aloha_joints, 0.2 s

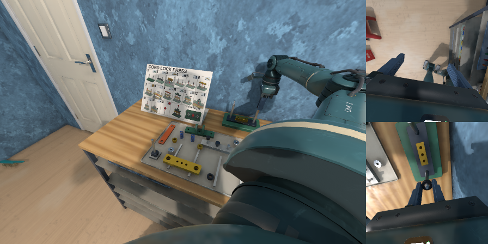R joints 50 95 -54 55 95 -89 -65, 266 -745 958, 0 0 -100, 43 -90 0, 25. L joints 97 75 -78 129 94 -99 63, 365 301 1036, 17 3 -98, 17 -99 0, 110. Torso joints 377. Base. Head -42 38. Camera 93 -58 1318, 58 -53 -62, -67 -74 0
[1.688, 1.306, -1.360, 2.245, 1.641, -1.728, 1.108, 1.00, 0.878, 1.664, -0.942, 0.958, 1.654, -1.557, -1.130, 0.23, 0.377, 0.000, 0.000, 0.000, -0.734, 0.666]

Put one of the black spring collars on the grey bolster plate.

[1.688, 1.306, -1.360, 2.245, 1.641, -1.728, 1.108, 1.00, 0.870, 1.674, -0.962, 0.975, 1.674, -1.529, -1.131, 0.00, 0.377, 0.000, 0.000, 0.000, -0.732, 0.666]
